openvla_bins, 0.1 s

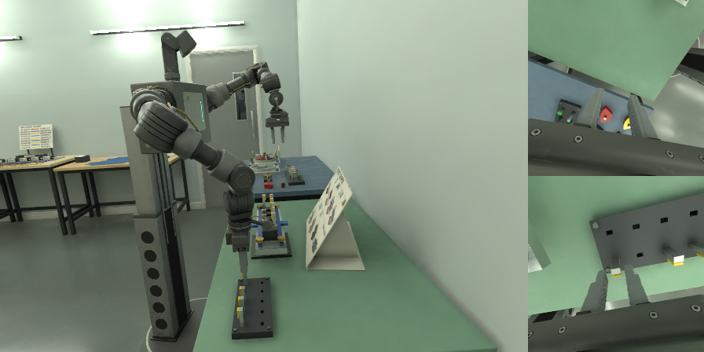R -61 270 927, 6 97 23, 2 23 -97, 26. L 72 -178 1558, 6 97 23, -98 11 -18, 36. Base. Camera 552, -6 -97 -23

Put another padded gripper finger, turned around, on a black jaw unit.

129 134 130 128 129 129 61 128 128 128 128 128 128 84 128 128 128
